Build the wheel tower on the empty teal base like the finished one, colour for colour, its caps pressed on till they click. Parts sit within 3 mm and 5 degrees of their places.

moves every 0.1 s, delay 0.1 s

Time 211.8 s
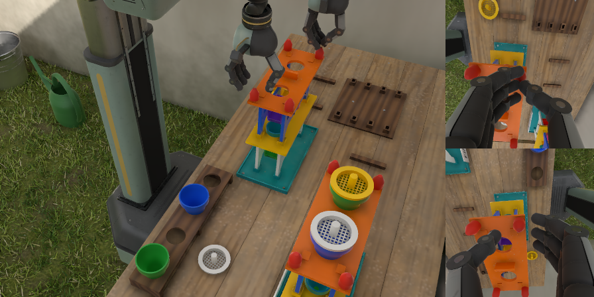C546 R516654449500600499409501542042t500464646i523524647m500524647r477526647e475556395 L561653492499600500591501458000t500508645i523497646m500493647r477497646e566555561

Rt500506500i500494500m500494500r500494500
Rt500506500i500494500m500494500r500494500
Rt500507500i500494500m500494500r500494500
Rt500507500i500494500m500494500r500494500
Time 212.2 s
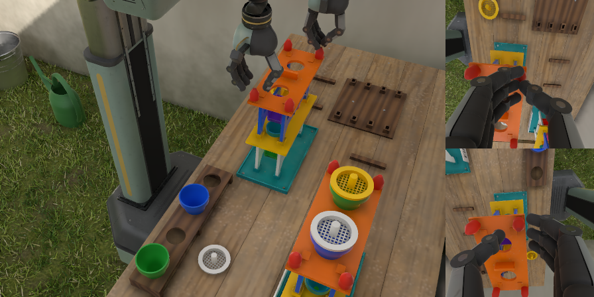C546 R516654450500600499409501542029t500470646i523517647m500517647r477519647e475556395 L561653492499600500591501458000t500508645i523497646m500493647r477497646e566555561

Rt500507500i500494500m500494500r500494500
Rt500507500i500494500m500494500r500494500
Rt500507499i500494499m500494499r500494499
Rt500507499i500494499m500494499r500494499
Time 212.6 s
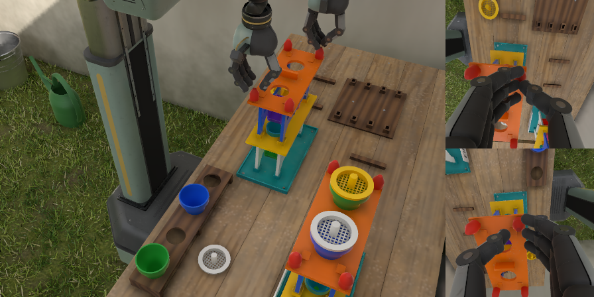C546 R516654450500600499409501542016t500477646i523511647m500511647r477513647e475556395 L561653492499600500591501458000t500508645i523497646m500493647r477497646e566555561

Rt500507500i500495500m500495500r500494500
Rt500506500i500496500r500495500 Lt500497499
Rt500505500r500496500
Rt500506500
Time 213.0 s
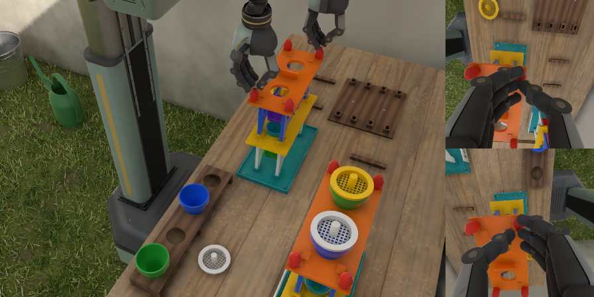C546 R516654450500600499409501542002t500485645i523505647m500504647r477506647e475556395 L561653492499600500591501458000t500508644i523497646m500493647r477497646e566555561

Rt500506500 L499500501
R497501501500501501500t500506500 L499502501
R496503502 L499504500499500500500t500498499
R497504502500501501500t500509495i500496498m500495497r500496498 L499504500
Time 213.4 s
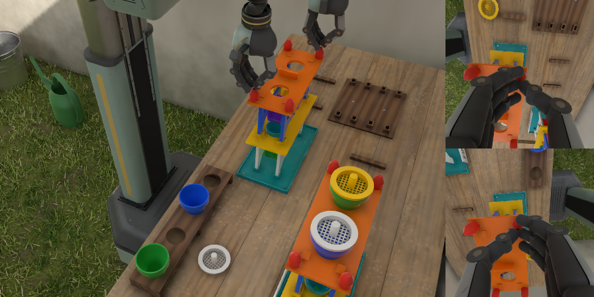C546 R515654450499600499410500543000t500490646i523504646m500505647r477504647e475556395 L561654492499600500591501458000t500507645i523497646m500493647r477497646e566555560

R498504501t500504498i500498500m500497499r500498500 L499504501
R499505501i500498500m500495499r500498500 L499505501
R499506501 L499506501t500495498i500502499m500505498r500501499
R498508501t500504498i500498499m500493497r500498499 L500508501
